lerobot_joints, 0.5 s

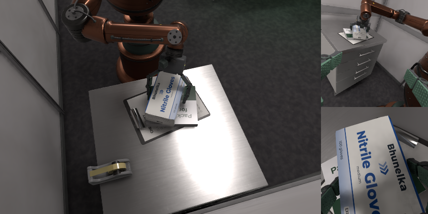R joints 39 79 -30 95 -131 97 93, 552 -590 60, 15 -55 -82, -97 -26 0, 138. L joints 36 43 -7 112 -67 78 -40, 438 64 279, -8 -94 -33, -100 7 4, 138. Torso joints 380. Camera 767 -987 839, -24 40 -88, 86 51 -1
{"right_j1.pos": 38.7, "right_j2.pos": 78.7, "right_j3.pos": -29.6, "right_j4.pos": 95.3, "right_j5.pos": -131.3, "right_j6.pos": 97.3, "right_j7.pos": 93.3, "right_grip.pos": 100, "left_j1.pos": 36.2, "left_j2.pos": 43.2, "left_j3.pos": -7.2, "left_j4.pos": 112.0, "left_j5.pos": -66.9, "left_j6.pos": 78.3, "left_j7.pos": -39.8, "left_grip.pos": 100, "t1.pos": 380.1}

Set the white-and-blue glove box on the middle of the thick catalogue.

{"right_j1.pos": 38.7, "right_j2.pos": 78.6, "right_j3.pos": -29.6, "right_j4.pos": 95.2, "right_j5.pos": -131.3, "right_j6.pos": 97.3, "right_j7.pos": 93.2, "right_grip.pos": 80, "left_j1.pos": 36.2, "left_j2.pos": 43.2, "left_j3.pos": -7.2, "left_j4.pos": 112.0, "left_j5.pos": -66.9, "left_j6.pos": 78.3, "left_j7.pos": -39.8, "left_grip.pos": 100, "t1.pos": 380.1}
